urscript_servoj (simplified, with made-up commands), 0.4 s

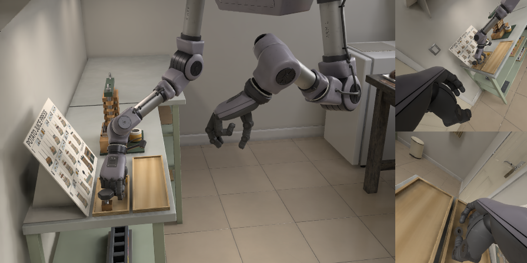R joints -1 7 67 44 -44 -65, 388 -251 10, 0 0 -100, 75 66 0, 16, tips 16 24 108, 23 68 110, 5 43 74, -11 40 66, -27 38 59. L joints -8 12 134 43 -98 -40, 357 203 329, 1 -2 -100, -48 87 -2, 39, tips 15 -20 124, 23 -74 125, 5 -74 125, -11 -40 66, -27 -38 60. Torso joints 710. Base. Camera 1098 863 757, -64 -67 -37, -72 70 -2
right: servoj([-0.0137, 0.1165, 1.1744, 0.7615, -0.7737, -1.1395])
right: rq_move(211)
right: set_thumb([0.016, 0.024, 0.108])
right: set_index([0.023, 0.068, 0.110])
right: set_middle([0.005, 0.043, 0.074])
right: set_ring([-0.011, 0.040, 0.066])
right: set_little([-0.027, 0.038, 0.059])
left: servoj([-0.1361, 0.2033, 2.3347, 0.7535, -1.7056, -0.6999])
left: rq_move(153)
left: set_thumb([0.015, -0.020, 0.124])
left: set_index([0.023, -0.074, 0.125])
left: set_middle([0.005, -0.074, 0.125])
left: set_ring([-0.011, -0.040, 0.066])
left: set_little([-0.027, -0.038, 0.060])
set_torso([0.710])
set_base([0.000, 0.000, 0.0000])

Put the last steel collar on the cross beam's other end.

right: servoj([0.0017, 0.1118, 1.1320, 0.7728, -0.7493, -1.1570])
right: rq_move(210)
right: set_thumb([0.016, 0.025, 0.108])
right: set_middle([0.005, 0.044, 0.074])
left: rq_move(152)
left: set_index([0.023, -0.073, 0.125])
left: set_little([-0.027, -0.038, 0.059])
set_base([0.000, 0.000, -0.0001])
